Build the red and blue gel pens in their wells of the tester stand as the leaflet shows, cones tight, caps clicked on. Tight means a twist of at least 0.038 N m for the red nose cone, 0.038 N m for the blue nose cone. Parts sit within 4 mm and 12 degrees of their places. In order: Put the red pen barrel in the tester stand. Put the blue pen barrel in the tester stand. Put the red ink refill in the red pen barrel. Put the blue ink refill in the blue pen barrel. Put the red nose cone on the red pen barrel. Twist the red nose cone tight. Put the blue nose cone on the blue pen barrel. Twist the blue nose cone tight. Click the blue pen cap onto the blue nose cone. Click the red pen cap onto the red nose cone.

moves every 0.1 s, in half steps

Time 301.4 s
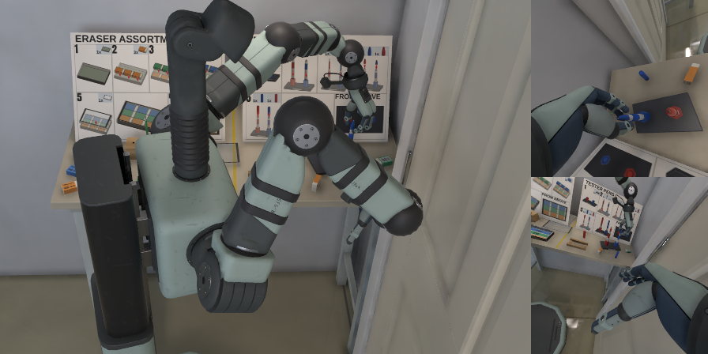C542 R554733479460591514540504592080t513490603i518589604m503589605r489590602e518647445 L567759598477596515419473552015t512475605i520448606m505447605r491464548e514680566

L500498503500390500500i500499500r500500505
L499498501500392500500r501501505
L499498499500392500500
L499498499500390500500i500501500r500501503
L497498500501390501500
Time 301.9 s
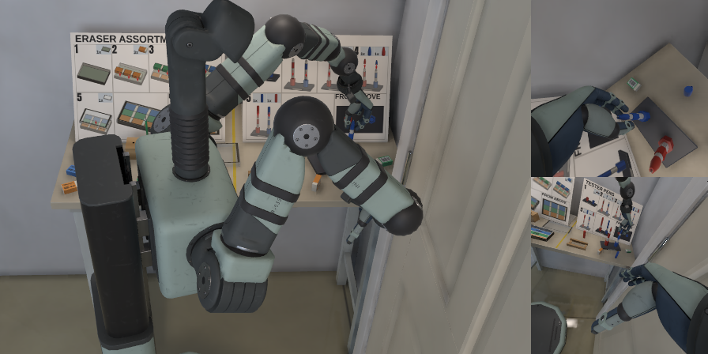C542 R554733479460591513540504592080t513490603i518589604m503589605r489590602e518647445 L568759598475596487414472458015t513475605i520447606m505447605r492466555e514669552

L496498501503394500500
L497498500501408499500
L497498500501428499500
L497498500500460500500
L499498499500486500500
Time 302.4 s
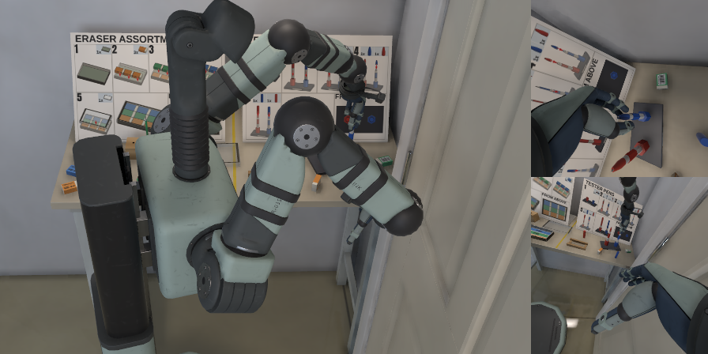C542 R554733479460591514540504592080t513490603i518589604m503589605r489590602e518647445 L568759598490596475464473411015t513475605i520448606m505447605r491466555e516668545

hold
hold
hold
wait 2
L497498500500504500500t500495500i500504500m500504500
L497498500500508500500t500494500i500506500m500505500
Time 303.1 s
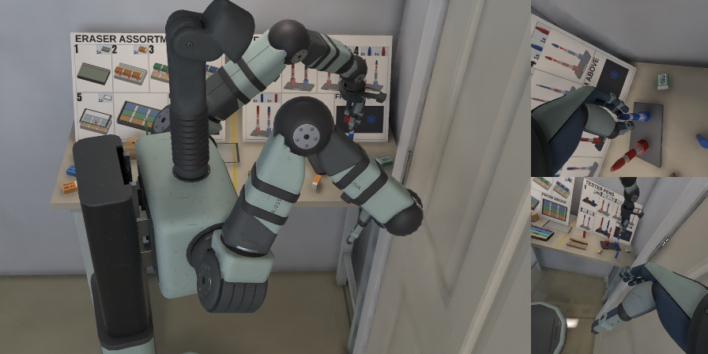C542 R554733479460591514540504592080t513490603i518589604m503589605r489590602e518647445 L568759598490596475464473411013t513474605i520448606m505448606r491466555e516668545

L497498500500510500500t500494500i500506500m500506500
L499500499500514500500t500494500i500506500m500506500
L500500497500532500500t500496499i499502499m500501499
L500498497500554500500t500492497i499503498m500502498r500500499
L500498497500576500500t501488496i498504498m500503498r500500497
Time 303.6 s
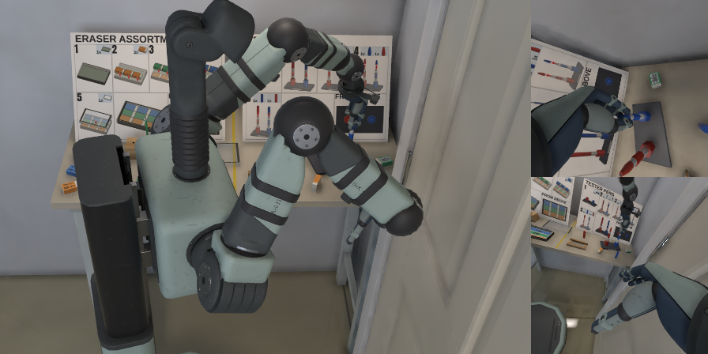C542 R554733479460591514540504592080t513490603i518589604m503589605r489590602e518647445 L568759598484596478442473423005t513470605i520453606m505453605r491466555e515668547

L499500496500592500500t501490496m500504498
L500500494500600500500i499506498r500500498
L500498494500604500500t500492497r500500498
L499498496499604501500i499506498r500500498
L497498494499602501500
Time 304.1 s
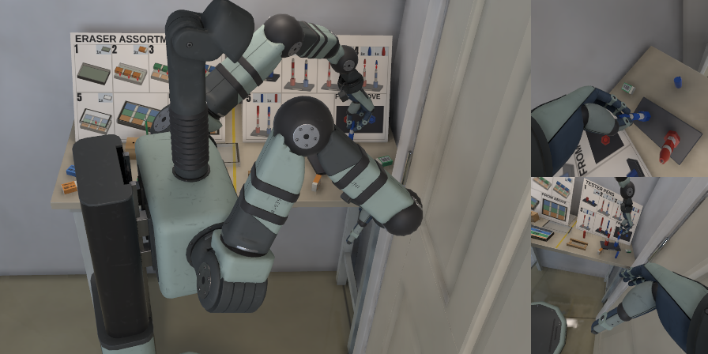C542 R554733479460591514540504591080t513490603i518589604m503589605r489590602e518647445 L568759598472596500404472499003t514468604i521453606m505453605r491466551e514672558

L497496494500602500500t500491497r500500498
L497496494500602500500
L496498496500604500500r500499498
L494500494499600499500
L494500494500584500500
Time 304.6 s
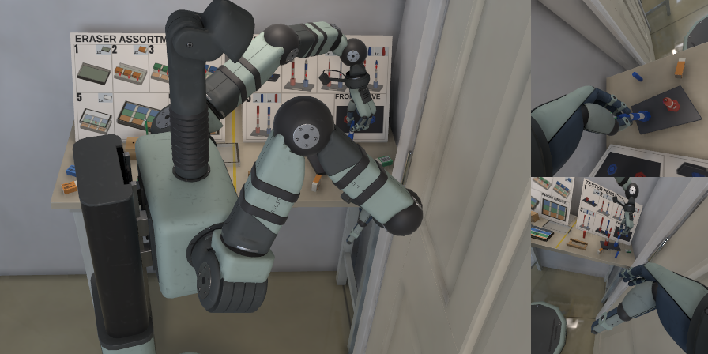C542 R554733479460591514540504591080t513490603i518589604m503589605r489590602e518647445 L567759598484596522444472578003t514468604i521453606m505454605r491465549e513686572

L494498497500564500500r500499498
L494498497500536500500
L494498497500512500500
L497498494
hold
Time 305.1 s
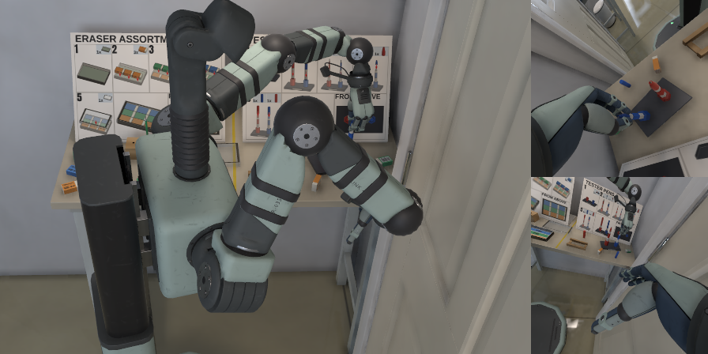C542 R554733479460591514540504592080t513490603i518589604m503589605r489590602e517647445 L567759598492596526470472591003t514468604i521453606m505454605r491464547e512694577

hold
hold
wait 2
L496496496
hold
hold
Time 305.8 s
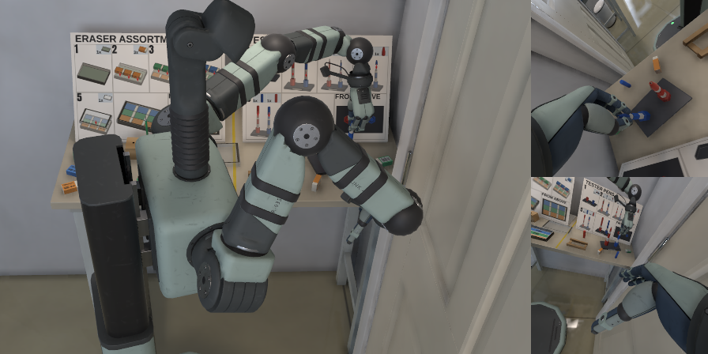C542 R554733479460591514540504592080t513490603i518589604m503589605r489590602e517647445 L567759598491596526470473591003t514468604i521453606m505454605r491464547e512693577

L497498494
hold
L496498496500498500500t500493497i498504498m500502499r500500501
L497498497500494500500t499498499i499500499m500499500r500501504
L497498497500492500500t499504500i500496500m500495501r500501504
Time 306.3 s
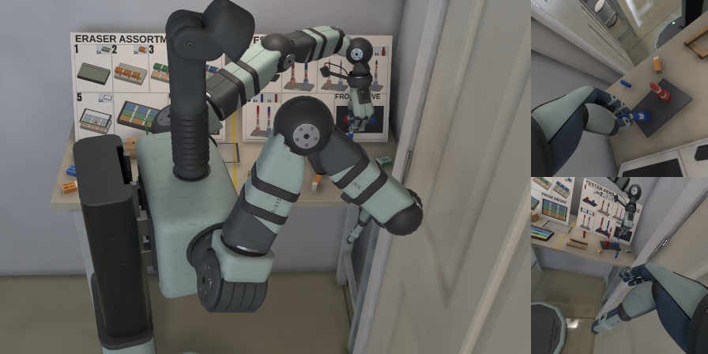C542 R554733479460591514540504592080t513490603i518589604m503589605r489590602e517647445 L567759598491596526468473591004t513469604i520452605m505453605r491465548e512693576

L499498496500492500500t499505500i500495500m500494501r500501505e503504497
L497500494500478500500t499505500m500494500r500500505e506494492
L499500496500456500500m500497500r500501504
L501498496500430500500t500501500m500499500
L500496497500406500500
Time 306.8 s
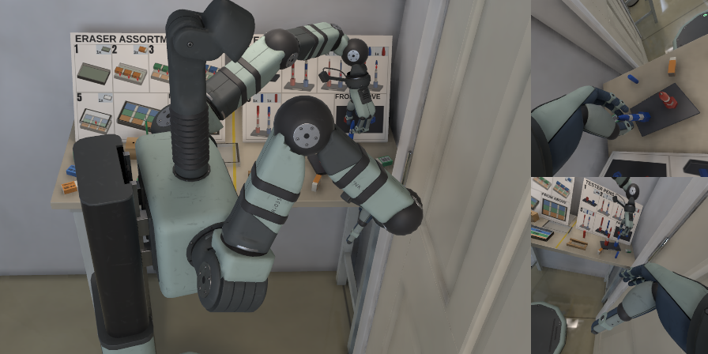C542 R554733479460591513540504592080t513490603i518589604m503589605r489590602e518647445 L567759598482596521440473575015t512474604i520447605m505447605r491466555e514687571

L500496500503392500500m500501500
L499496501503390500500
L497498503500390500500
L499500504500390500500
L497500503500390500500
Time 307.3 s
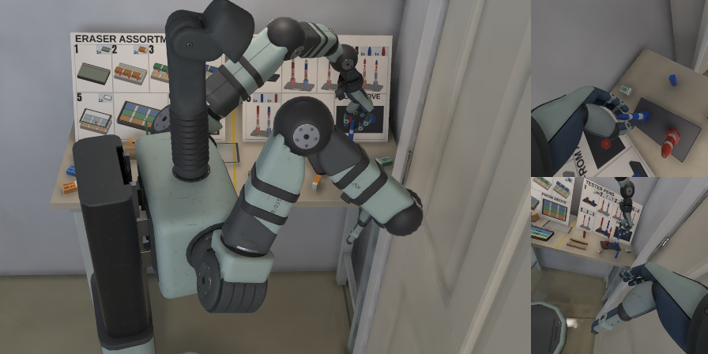C542 R554733479460591514540504592080t513490603i518589604m503589605r489590602e518647445 L567759598472596496405472488014t513474604i520447605m505448605r491466555e515672555

L497498500501390499500
L496496501503388500500
L496496501501388501500
L494498500500388500500
L496500501501390499500
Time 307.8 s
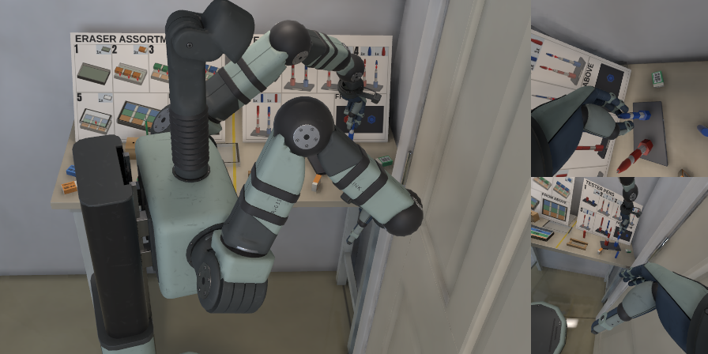C542 R554733479460591514540504592080t513490603i518589604m503589605r489590602e518647445 L567759598489596474462472412014t513474604i520447605m505448605r491466555e517669544

L497498500501390499500
L496498499500388500500
L494498497500388500500
L494498497500390500500
L496500496500390500500
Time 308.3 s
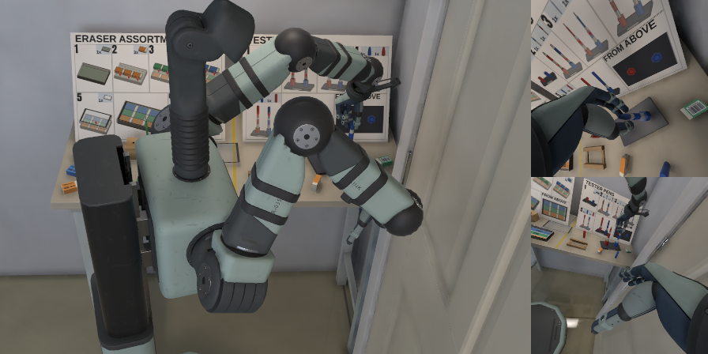C542 R554733479460591514540504592080t513490603i518589604m503589605r489590602e518647445 L567759598516596478556472422014t513474604i520447605m505448605r491466555e520674546

L496500496500388500500
L496500496500390500500
L496500496500390500500
L496500496500390500500
L497498494500390500500e506552535
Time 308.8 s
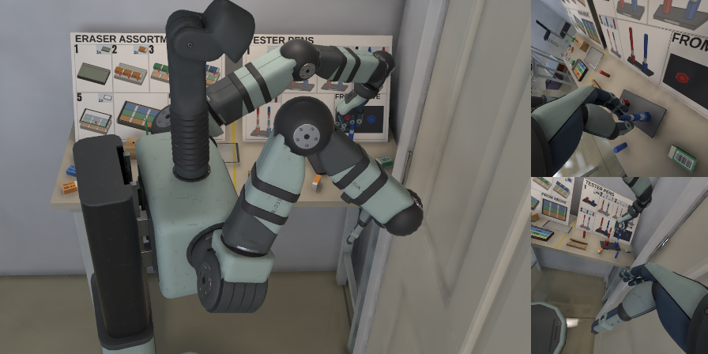C542 R554733479460591514540504591080t513490603i518589604m503589605r489590602e517647445 L567759598528596503596472509014t513474604i520447605m505448605r491466555e523686556

L499498496500390500500
L499498496500388500500
L499498496500398500500
L499498496500418500500
L499498496500446500500
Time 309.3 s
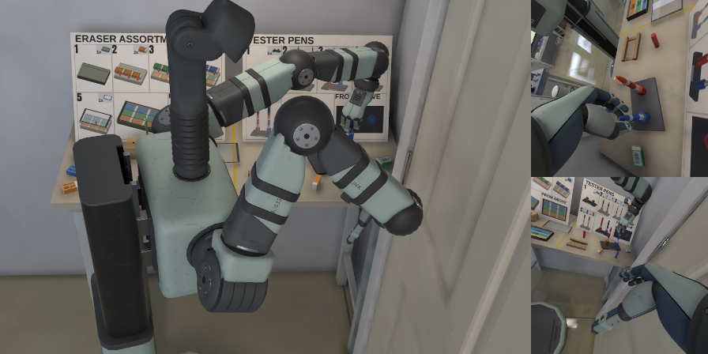C542 R554733479460591514540504591080t513490603i518589604m503589605r489590602e518647445 L567759598514596524549472583014t513474604i520447605m505448605r491466555e523696563

L496498496500476500500
L496498496500494500500
L497498497
hold
hold
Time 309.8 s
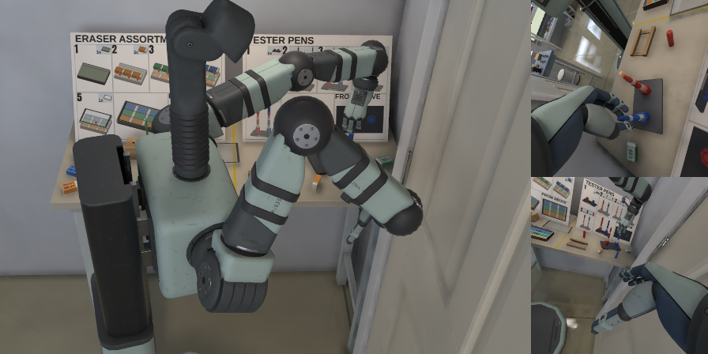C542 R554733479460591514540504592080t513490603i518589604m503589605r489590602e517647445 L567759598511596525539473588014t513474604i520447605m505448605r491466555e523697564

hold
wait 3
L499498496500504500500t500497500i500504500m500503500
L499498496500508500500t500496500i500505500m500505500
L497498497500510500500t500496500i500506500m500505500
L497498497500514500500t500496500i500506500m500505500
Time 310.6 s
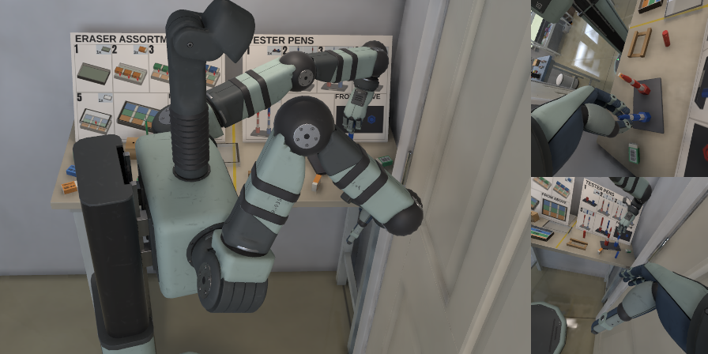C542 R554733479460591514540504592080t513490603i518589604m503589605r489590602e518647445 L567759598512596524545473585007t513471605i520452606m505452606r491466555e523697563

L497500497501532499500t500501500i500506500m500501500
L497500497501558499500t500498499i499502499m500501499
L496498499500584500500t501492497i499502498m500502498r500500499
L496498501500602500500r500500497
L496498501500610500500t500493498
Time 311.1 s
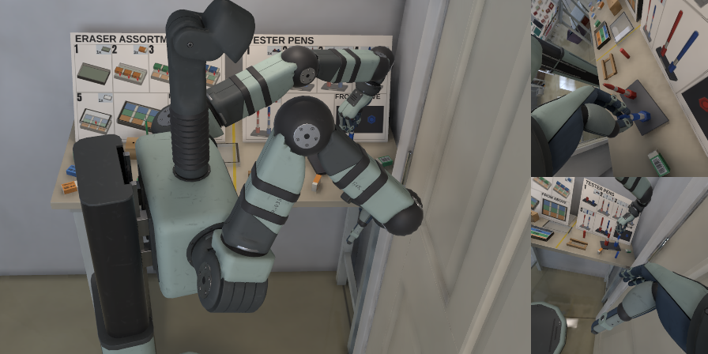C542 R554733479460591514540504592080t513490603i518589604m503589605r489590602e518647445 L567759598525596510589473536004t514470604i520453605m505453605r491466553e523691559

L497496500500612500500t499495499i499503499r500500498
L497496500501612499500r500500498
L499498501501612499500
L499498501500610500500
L500498500500610500500t499494498i499504499m500503499r500499498
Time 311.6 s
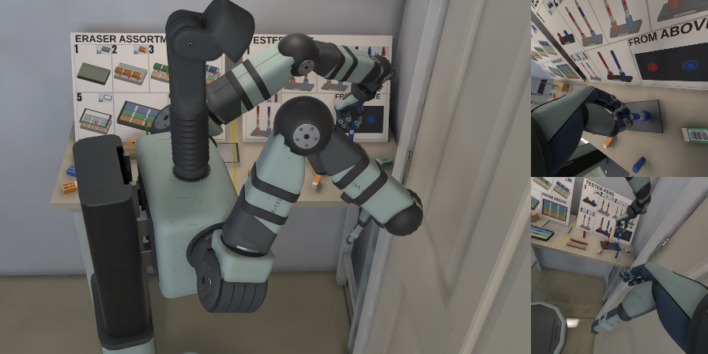C542 R554733479460591514540504592080t513490603i518589604m503589605r489590602e518647445 L567759598522596483576472441004t514470604i520453605m506453605r491466551e522678550

L501498501500612500500t499493498e492468463
L503498500500612500500
L501498499500612500500r500499498
L501500499501612499500t499492497m499504499
L503500497499612499500t498495499i499503499m499502500r500499499
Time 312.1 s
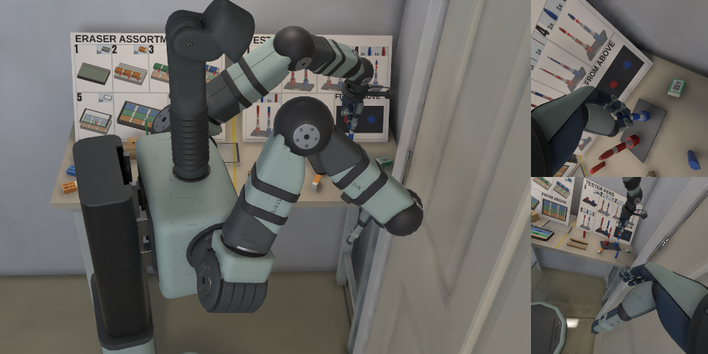C542 R554733479460591514540504592080t513490603i518589604m503589605r489590602e518647445 L568759598496596473487473405004t513469604i520453606m505453605r491465548e519670543

L503498497500610500500
L501500496500610500500r500500501
L500500494500612500500t499495498
L500500494500614500500
L499498496500612500500t499494498i499504499
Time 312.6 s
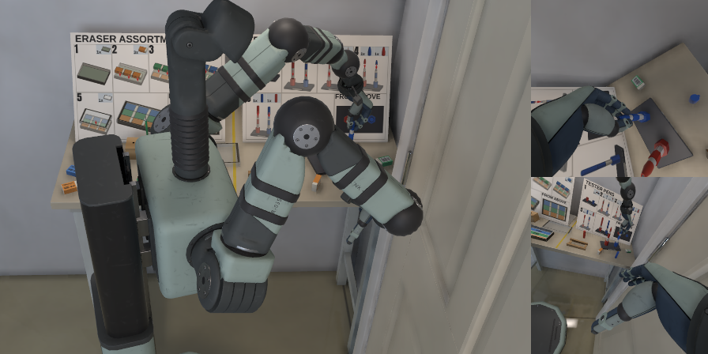C542 R554733479460591514540504592080t513490603i518589604m503589605r489590602e518647445 L568759597475596490411473463004t513470604i520453606m505454605r491465549e516670549

L497498494499612501500
L497498494499612501500t499493498m501502499r500500499
L496500496499612499500t499494498
L494500494499612499500
L496498493500612500500t499493498m500502499
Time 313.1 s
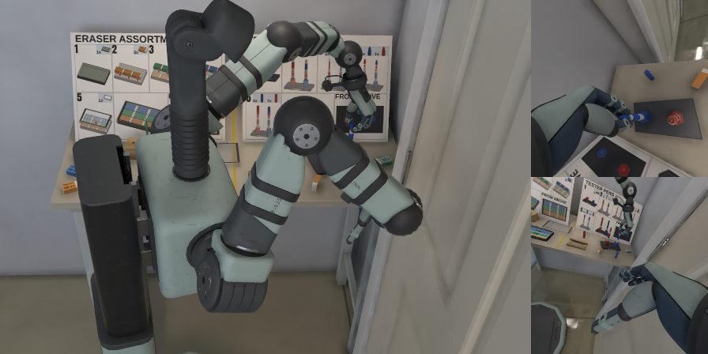C542 R554733479460591514540504591080t513490603i518589604m503589605r489590602e518647445 L567759597478596517423472558004t512470604i520454606m505454605r491465548e514679565

L496498493500610500500t500492497i499504498
L496498496500594500500
L494498500500570500500r500499499
L496496499500538500500
hold
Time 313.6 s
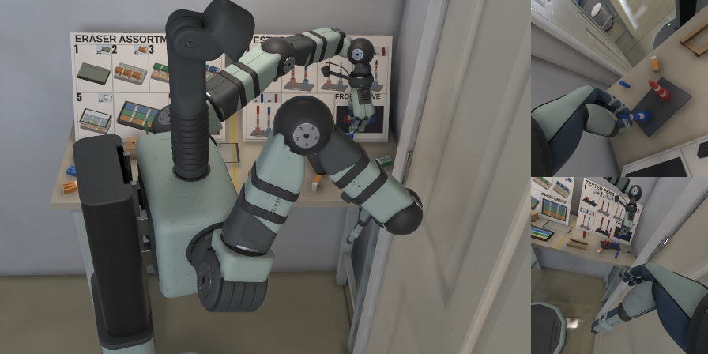C542 R554733479460591513540504591080t513490603i518589604m503589605r489590602e518647445 L567759598493596526474473593004t512470604i520453605m505453605r491464547e512696577

L497498494500502500500t500494498
Lr500500501
hold
Lt500495499i500503499m500501500
L497498497500496500500t500498500i500501500r500500499
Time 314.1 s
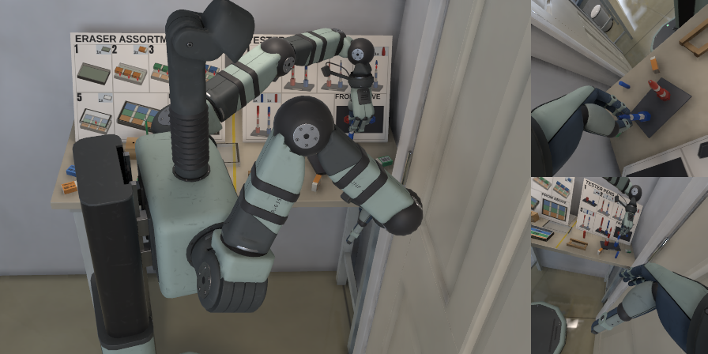C542 R554733479460591514540504592080t513490603i518589604m503589605r489590602e518647445 L567759598492596526474473593005t512470604i520453605m505453605r491464548e512697578

L497498497500492500500t500501500i500499500m500499500r500500499
L496498496500490500500
L497498494500486500500i500499500m500499500
L497500494501468501500t500501500i500499500m500498500e506466480
L499500496501444501500t500503500i499497500m500496500
